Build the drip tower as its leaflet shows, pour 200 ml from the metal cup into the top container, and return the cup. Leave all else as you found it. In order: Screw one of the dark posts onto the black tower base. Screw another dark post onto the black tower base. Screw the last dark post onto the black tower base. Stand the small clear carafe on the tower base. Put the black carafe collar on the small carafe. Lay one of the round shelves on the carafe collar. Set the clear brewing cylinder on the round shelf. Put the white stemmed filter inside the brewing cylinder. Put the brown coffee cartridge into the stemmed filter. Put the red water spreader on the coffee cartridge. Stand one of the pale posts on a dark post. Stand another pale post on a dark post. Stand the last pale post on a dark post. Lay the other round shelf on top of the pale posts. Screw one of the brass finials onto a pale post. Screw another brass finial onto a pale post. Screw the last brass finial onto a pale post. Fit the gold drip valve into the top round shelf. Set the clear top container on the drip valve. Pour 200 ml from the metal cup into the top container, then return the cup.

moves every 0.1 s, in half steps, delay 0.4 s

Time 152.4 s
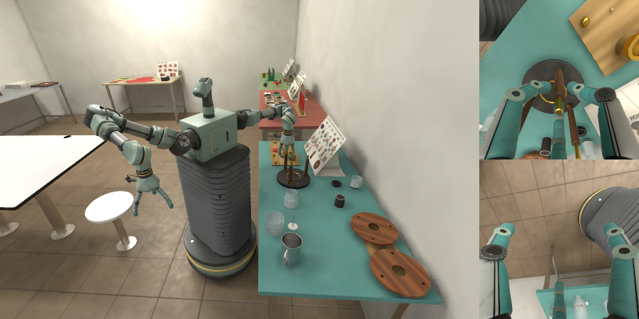C530 R400659440500600500569500573142t500418647i571541647m429541647e348574479 L567678567500600500524500597030t500523647i520488647m480489646e572627636

Lt500495500i495502500m504502500
Lt500499500i499500500m500501500
L500498500t500493497i492505496m507505496
L500498500t500487493i485509490m515509491
L500498500498524498500t500483490i479512486m520512487
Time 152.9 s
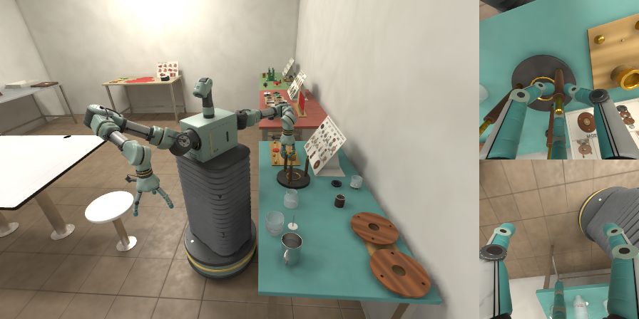C530 R400659440500600500569500573142t500418647i571541647m429541647e348574479 L567678567500600500482500598017t500516647i515492647m486491647e571626637

L500498500498566498500i480511487m519511488
L500496500498606498500
L500496500500630500500i481512488
L500496500500638500500
L500496500500638500500
L500496500500638500500
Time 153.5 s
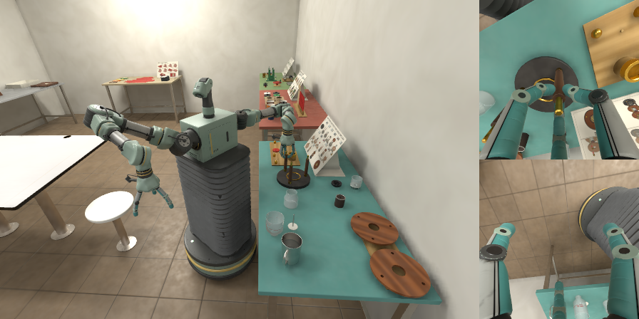C530 R400659440500600500569500573142t500418647i571541647m429541647e348574479 L567679567500600500495500600014t500515646i513492646m487493646e571626637

L500496500500638498500
L500496500500640498500
L500496500500640498500
L500496500500640500500
L500496500500638500500
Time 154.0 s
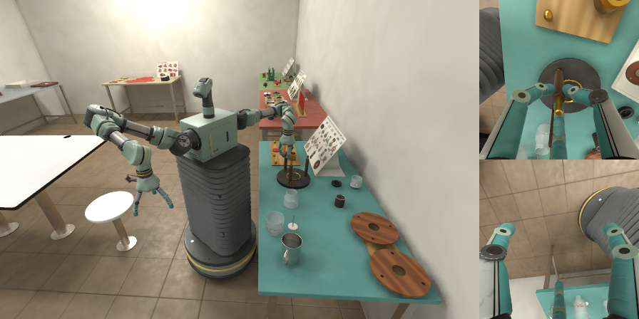C530 R400659440500600500569500573142t500418647i571541647m429541647e348574479 L567679567500600500584500554014t500514646i513492646m487492646e571625637

L500496500500638500500
L500496500500638500500
L498496500500638500500t500485492i482513487m519510488
Re500500498 L500496500500640500500e500490500
L500496502500640500500
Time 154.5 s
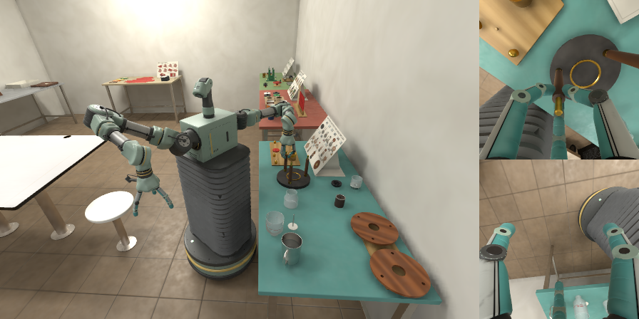C530 R400659440500600500569500573142t500418647i571541647m429541647e348574479 L567679567500600500590500457014t500514646i513492646m487492646e571625637

L500496502500640500500
L500496502500638500500
L500496502498638500500
L500496502498638500500
L500496502498638500500
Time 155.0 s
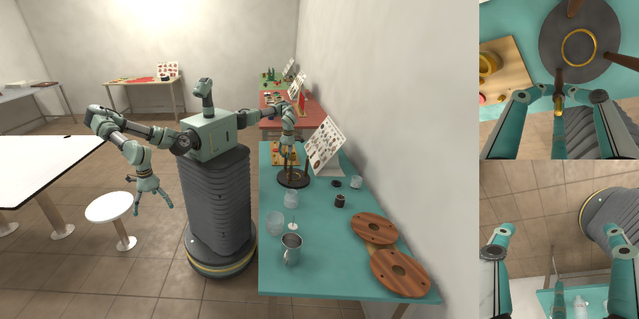C530 R400659440500600500569500573142t500418647i571541647m429541647e348574479 L567679567500600500513500401014t500514646i513492646m486492646e572624636

L500496502500638498500i483513488m520509488
L500496500500638498500
L500496500500640498500
L500496500500640500500
L500496500500640500500
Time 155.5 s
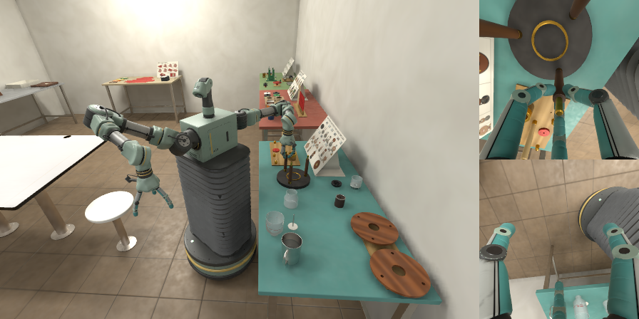C530 R400659440500600500569500573142t500418647i571541647m429541647e348574479 L567679567500600500423500436014t500515646i513492646m486493646e571623637

Re500500498 L500496500500638500500e500490500
L500496500500614500500
L500496500500572500500
hold
hold
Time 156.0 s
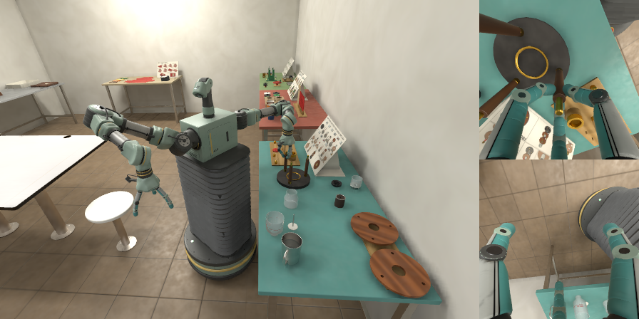C530 R400659440500600500569500573142t500418647i571541647m429541647e348574479 L567679567500600500405500530014t500515646i513493646m487493646e571623637

hold
hold
Lt500492496i491506495m510505495
Lt500499500i499500500m501500500
Lt500501500i501499500m499499500
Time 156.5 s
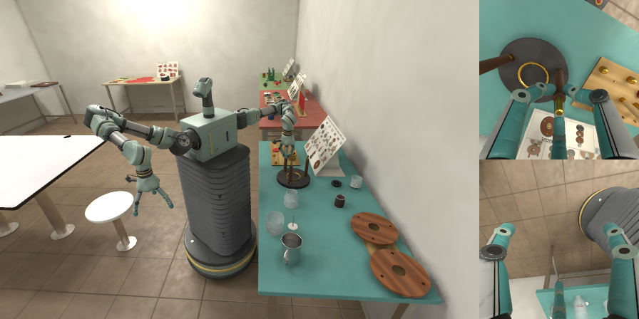C530 R400659440500600500569500573142t500418647i571541647m429541647e348574479 L567679567500600500425500566014t500515646i513493646m487493646e571622637

L500496502500490500500t500502500i502499500m498498500
L500498502500452500500t500503499i503498499m497498499
L498498502500408500500t500505499i505497500m495497500
L498498502500374500500t500505499
L496498502500362500500t500503500
L498498502500358500500
L498498502500358500500i501499500
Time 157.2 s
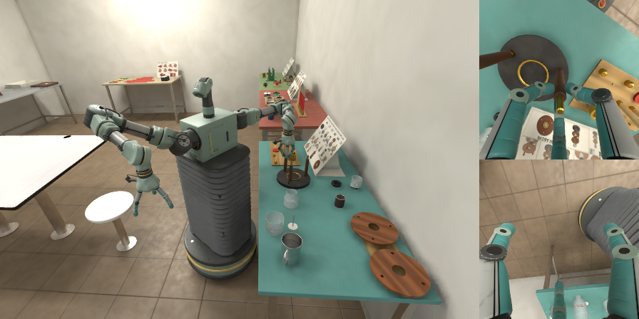C530 R400659440500600500569500573142t500418647i571541647m429541647e348574479 L568679567500600500417500556021t500519647i516492646m484491646e571622637

L498498502500358500500
L498498502500358500500
L498498502500356498500
Re502500498 L498498502500356498500e500498500
L500498500500358498500
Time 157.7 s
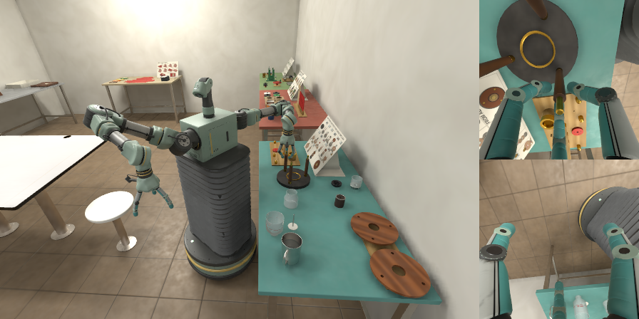C530 R400659440500600500569500573142t500418647i571541647m429541647e348574479 L567679567500600500408500461030t500523646i520489646m481489646e571623637

L500498500498358500500
L500498502498358500500
L498498502500358500500
L498498502500358500500
L498498500500358500500
